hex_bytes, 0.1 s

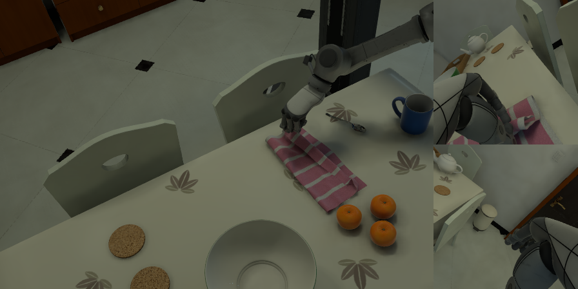R -165 656 1226, 0 100 0, -89 0 -45, 104, tips 9 -10 133, 25 112 135, 7 113 135, -11 113 131. L 90 999 899, -9 99 -7, 80 11 60, 0, tips 18 -42 123, 20 -57 125, 7 -48 68, -11 -45 61. Camera 1057, -10 75 65, 99 13 0

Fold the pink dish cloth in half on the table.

8008008008008008000008008008008008008008008008008008008008137A2775800800800FFF800800800800800800800800800800800800
